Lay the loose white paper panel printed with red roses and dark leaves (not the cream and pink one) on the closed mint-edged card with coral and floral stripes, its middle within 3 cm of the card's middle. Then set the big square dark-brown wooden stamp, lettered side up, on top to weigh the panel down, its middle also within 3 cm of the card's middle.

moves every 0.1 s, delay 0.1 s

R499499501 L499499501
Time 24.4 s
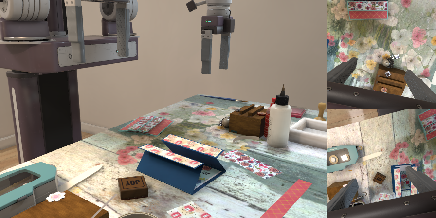C515 R470515402500600500556500583110e429418442 L538531474500600500556500583110e496430510

L501502494499501499500
L503507482498503497493
L506513469497505495500
L508517459495507494490
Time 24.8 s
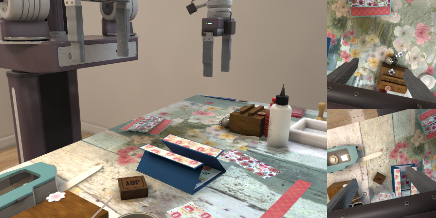C515 R470515403500600500556500583110e429418442 L539534469503600498558500581103e496432508

L510519453494509493500
L510519451493510492489
L509520450491511491500
L509520449490511491491
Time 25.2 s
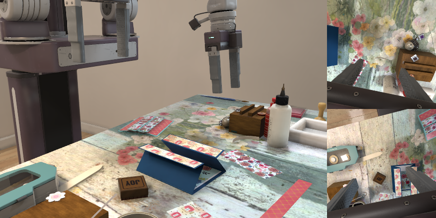C515 R470515402500600500556500583110e429418442 L543542450512599490568500573083e498441499

L510520448490511491500
L510520449490511492500
L510524452490511492500
L510529456490510493500
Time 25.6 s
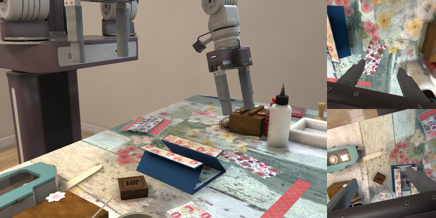C515 R470515402500600500556500583110e429418442 L547551428520595475579500562074e499453490

L510533464491508495500
L509534473493506496500
L507531482496504497500
L504524490
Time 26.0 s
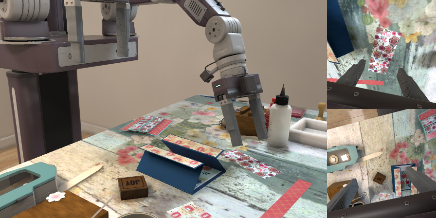C515 R470515402500600500556500583110e429418443 L551565414522591464585500553074e501472485

L502514495
hold
L500500500
hold
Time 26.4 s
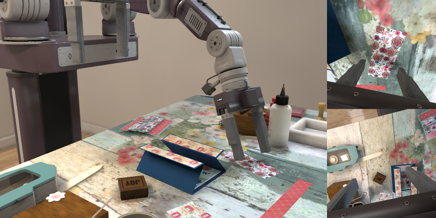C515 R470515402500600500556500583110e429418443 L552571412523590463585500552074e501483484

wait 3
L500499502
L500498503
L499498502
hold
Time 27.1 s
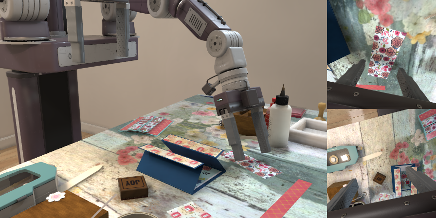C515 R470515402500600500556500583110e429418442 L552571412523590463585500552074e502483484

L499499501
hold
hold
L500502501
L499504501
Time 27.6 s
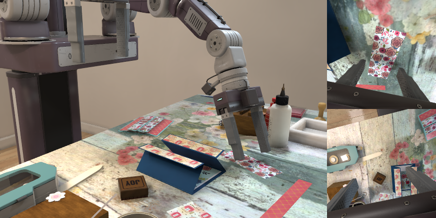C515 R470515402500600500556500583110e429418442 L552571412523590463585500552074e502482484

L499505501
L499505501
L499505501
L499505501499500500500
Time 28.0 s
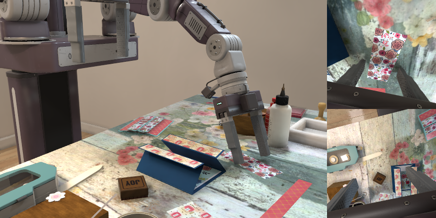C515 R470515402500600500556500583110e429418442 L552573412523590463585500552074e502485484

L499505501
L500505502
L499499501
hold
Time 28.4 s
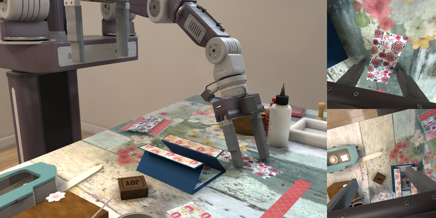C515 R470515403500600500556500583110e429418442 L551575412523590463585500552073e502486484

hold
L500499501
hold
hold
L500500501
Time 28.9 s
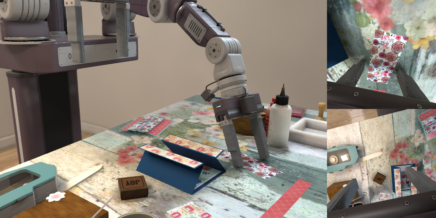C515 R470515402500600500556500583110e429418442 L551575412523590463585500552074e502486484

L500500501500500500466
hold
hold
hold
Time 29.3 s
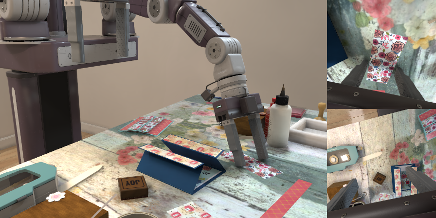C515 R470515402500600500556500583110e429418442 L551575412523590463585500552048e502487484

hold
L500500501
hold
hold
L500499501
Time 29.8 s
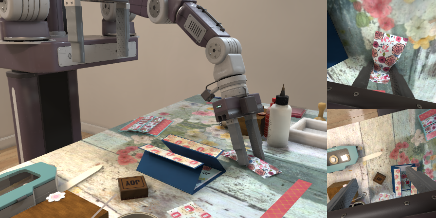C515 R470515402500600500556500583110e429418442 L551575412523590463585500552040e501487484

L499490502
L498478504
L495463507
L493457509
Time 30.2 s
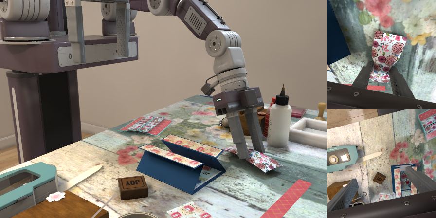C515 R470515402500600500556500583110e429418442 L551569413523590463585500552040e502481484

L494469507
hold
hold
hold
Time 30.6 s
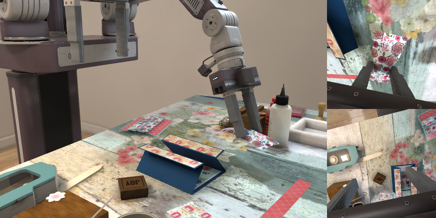C515 R470515402500600500556500583110e429418442 L549559415523590463585500552040e500467485

hold
hold
L493490508500501500500
L485481515501503500500
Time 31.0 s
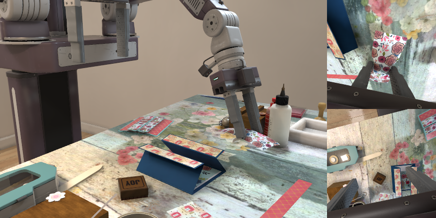C515 R470515402500600500556500583110e429418442 L549559415523590463585500552040e500467485

L475477524504507502500
L466478532508512504500
L462484536510515505500
L460492537511516505500
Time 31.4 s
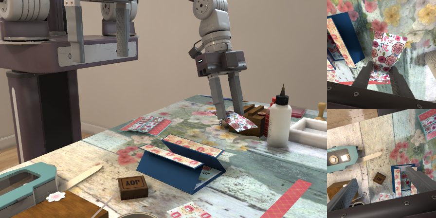C515 R470515402500600500556500583110e429418442 L538550425516593467591499541040e497452490

L461498536512516505500
L462501536512516504500
L462502536512516503500
R500501500500501500500 L463501536512516502500
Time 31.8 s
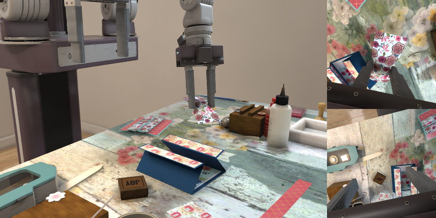C515 R470515402500600500556500583110e429418442 L524549438506597478598499522040e493442493

R503510496500504500500 L463501536512516502500
R507521491500508500491 L463502536511517501500
R511531487500513500500 L462502537510517500500
R513537484499517500482 L460502538508517500500
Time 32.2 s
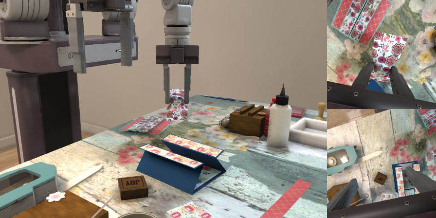C515 R472521400499600501562500578110e432420439 L507550454501600494600499495040e486436495

R513539484499519499500 L458505539505517500500
R513538484499520499491 L459511538503517501500
R513537484499520499500 L467520533501514501500
R513537483499520499495 L477529525501510501500
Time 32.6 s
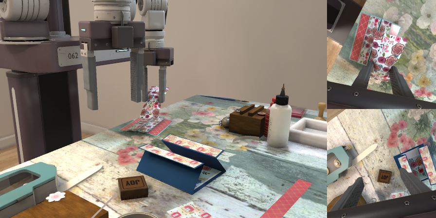C515 R477538392499600501581500558083e441430430 L491554470501600500596499472040e479430498

R513540484499520499500 L487533517501506501500
R512542485499519500500 L493532512
R510543488499517500500 L498527510
R507541491499514499500 L500522509
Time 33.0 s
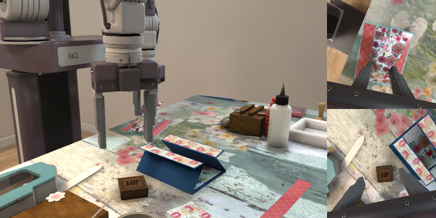C515 R483555386499600501594501533078e449444421 L486568476500600500593500464040e480437491

R505533494499508499500 L500515507
R503523496 L500510506
R501511499 L501505504
R500503500499500499500
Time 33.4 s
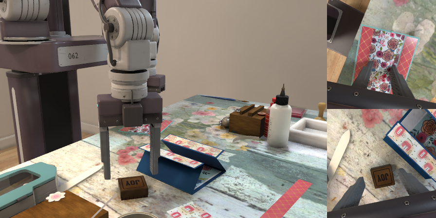C515 R484568383499600501597500524078e453455416 L486574478500600500593500465040e482443487

hold
hold
hold
R500498501
R500497502
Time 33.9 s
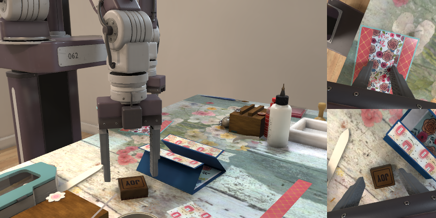C515 R484568383500600500597500524078e453456416 L486574479500600500594500465040e483443487

hold
hold
hold
R501508499 L499500501500500500528
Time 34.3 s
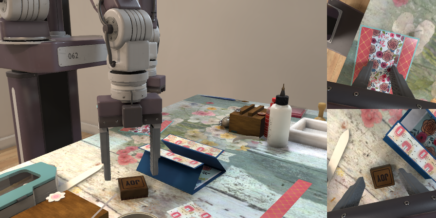C515 R485568383500600500597500524078e453455416 L486574479500600500594500465040e483443487

R502515498
R501517499
R500513500499500500467 L500497501
R500507501 L501488502
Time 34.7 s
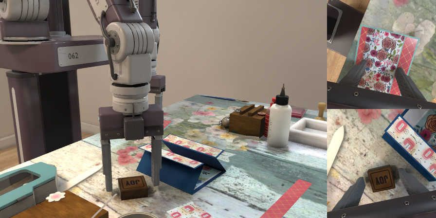C515 R485574382500600501597500524078e454460415 L486574478500600501594500465068e483443487

L503477503
L507466506
R499497501 L512460510
R499489501 L520460517500500500500
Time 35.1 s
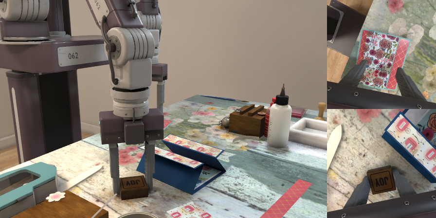C515 R485575382500600500597500524051e454461415 L488563480500600500594500465068e481435493

R500480502500500500493 L527465523
R500469503 L533473528
R500463505 L537480531
R499465506 L538484532
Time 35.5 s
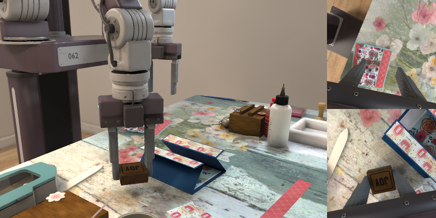C515 R485566383500600500597500524051e453456416 L500550489499600499594500465068e484424509

R499472506 L538486532
R499483504 L536488530
L532489526
L524491520
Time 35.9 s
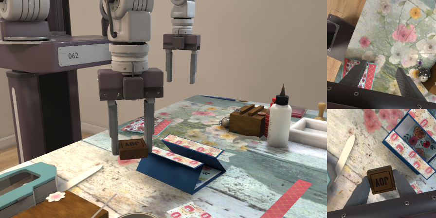C515 R485556385500600500597500524051e451447420 L515544502499600499594501465068e489422520

L517494514
L509497508
hold
hold
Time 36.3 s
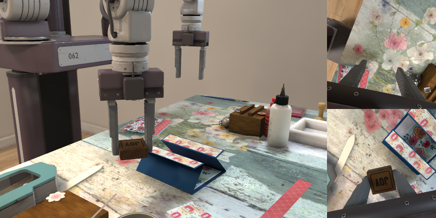C515 R485556385500600500597500524051e451447420 L522542506499600500594500465068e491421524

hold
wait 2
R499499500
hold
hold
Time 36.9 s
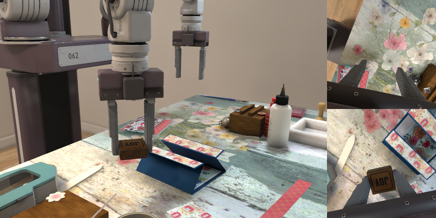C515 R485556384500600500597500524051e451447420 L522542506500600500594500465068e491421524

hold
R499497513
R500495526
R501494539
R501495547
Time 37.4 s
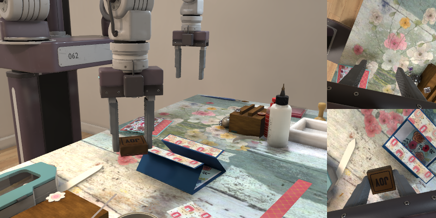C515 R485556389500600500597500524051e451444422 L522542506500600500594500465068e491421524

R501498552
R500500554
R500501556
R500500556
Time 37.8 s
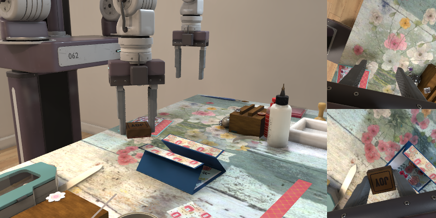C515 R486555410500600499597500524051e453437433 L522542506500600500594500465068e491421524

R501500556 L499499500
R501500556
R501502556
R501502556
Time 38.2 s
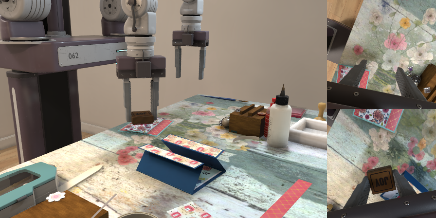C515 R486555433500600499597501524051e455433446 L522542506500600500594500465068e491421524

R501502556
R501501556
R500504554
R500508550
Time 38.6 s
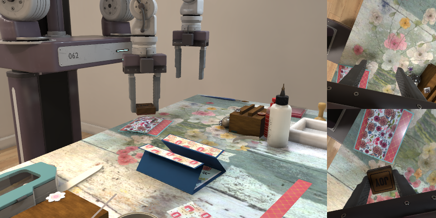C515 R487556457500600499597501524051e457432460 L522542506500600500594500465068e491421524

R500514542
R500520535
R500524525
R500525517
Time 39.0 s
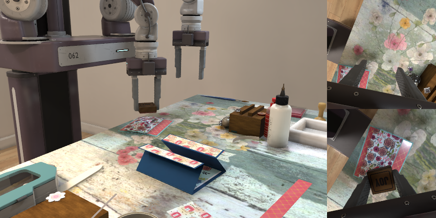C515 R487562475499600499597501524051e461436471 L522542507500600500594500465068e491421524

R500523510
R500519505
R499513503
R499508502
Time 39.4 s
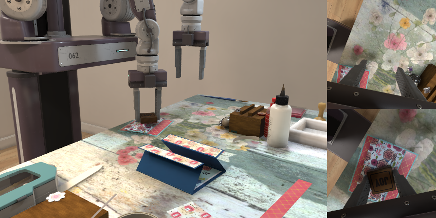C515 R487572480499600500597501524051e466444476 L522542506500600500594500465068e491421524

R499504501
hold
hold
hold
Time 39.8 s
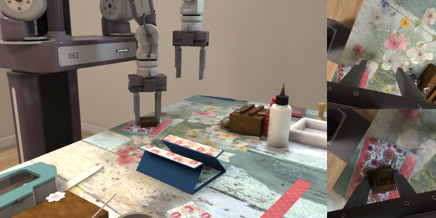C515 R487574480500600500597500524051e467446476 L522542506500600500594500465068e491421524

hold
R499499500500500499527
hold
hold
hold
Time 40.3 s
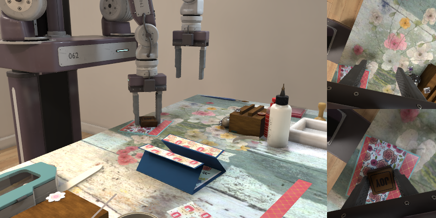C515 R487574480500600500597500524071e467446476 L522542506500600500594500465068e491421524

R499498500
R499488500
R499476500
R499464500
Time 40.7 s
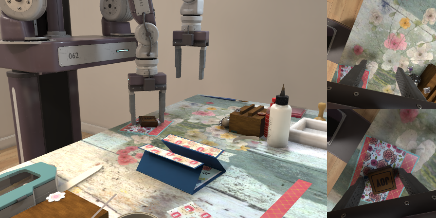C515 R487572480500600500597500524078e466444476 L522542506500600500594500465068e491421524

R499457500
R499455500
R499459499
R498468499
